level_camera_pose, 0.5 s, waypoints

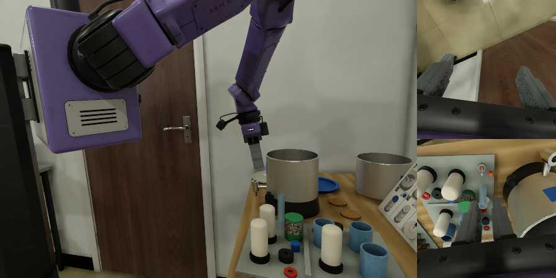R 136 199 681, 17 98 -4, 18 1 98, 20. L -344 86 1055, 0 100 0, -63 0 77, 94. Base. Camera 398, -1 17 98, 100 6 0
R534550420517598496518501598020 L414521514500600500437500577094 B500500500

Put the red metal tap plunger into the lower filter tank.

R534585418518598501494500600020
